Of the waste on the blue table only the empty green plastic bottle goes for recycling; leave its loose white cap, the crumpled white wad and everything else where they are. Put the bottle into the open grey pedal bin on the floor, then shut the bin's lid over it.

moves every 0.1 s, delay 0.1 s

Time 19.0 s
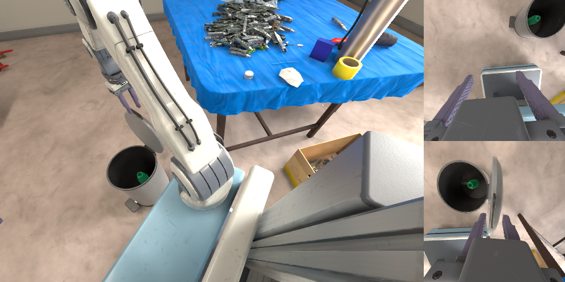C557 R424630370501600501560499580030e461520326 L396587251500600500547500588080e450500206

R482520475511500492500
R474513464515500489500
R468509457519500487500
R465510453520500486500
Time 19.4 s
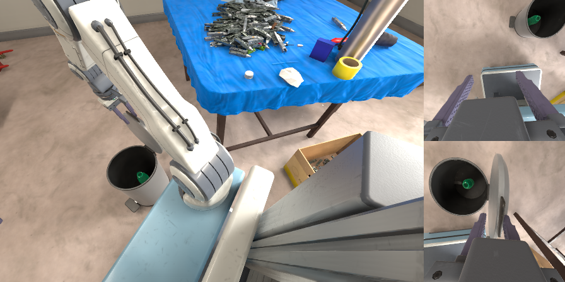C557 R417635360512598514558482579030e452522319 L396587251500600500547500588080e450500206

R464515451520500486500
R464520451520500487500
R465525452519500487500
R467530454519500488522
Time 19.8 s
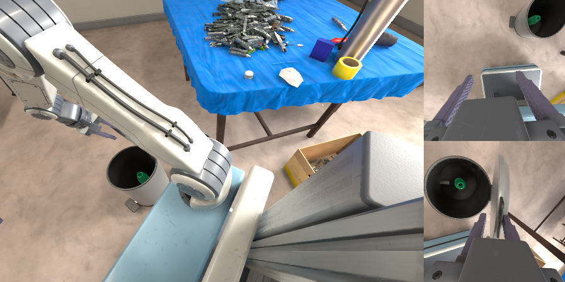C557 R405640345527590535553456572030e436530306 L396587251500600500547500588080e450500206

R468537456518500488500
R470541459517500489523
R473547462514500490500
R476552466512500492506
